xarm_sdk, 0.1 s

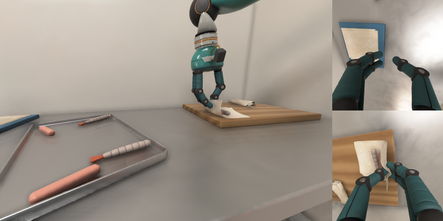R 509 -269 906, -2 -14 -99, 16 98 -14, 0, tips 0 -5 147, 12 5 148, -12 6 147. L 507 311 935, 21 -1 -98, -98 1 -21, 21, tips 0 20 145, 12 -19 147, -12 -18 147. Base. Head -18 12. Camera 184 -29 960, 93 -30 -21, -31 -95 0
right.set_servo_cartesian([508.5, -268.8, 905.8, -171.7, 0.3, 170.8])
right.set_gripper_position(0)
right.move_thumb(0.0, -5.1, 146.6)
right.move_index(11.5, 5.1, 148.2)
right.move_middle(-11.5, 6.1, 147.3)
left.set_servo_cartesian([506.7, 311.3, 934.6, -168.0, -0.1, -90.8])
left.set_gripper_position(140)
left.move_thumb(0.0, 19.5, 145.4)
left.move_index(11.5, -18.6, 146.9)
left.move_middle(-11.5, -18.3, 146.9)
base.move(0.0, 0.0, 0.0)
head.move(-17.9, 12.0)

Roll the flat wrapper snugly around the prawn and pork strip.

right.set_servo_cartesian([507.9, -275.1, 906.8, -177.1, 0.0, 170.8])
right.move_thumb(0.0, 3.6, 142.9)
right.move_index(11.5, -3.5, 145.2)
right.move_middle(-11.5, 1.0, 145.0)
left.set_servo_cartesian([506.7, 311.3, 934.7, -168.0, -0.1, -90.8])
left.set_gripper_position(141)
left.move_thumb(0.0, 19.2, 145.5)
left.move_index(11.5, -18.8, 147.1)
left.move_middle(-11.5, -18.4, 146.9)
base.move(0.1, -0.1, 0.0)
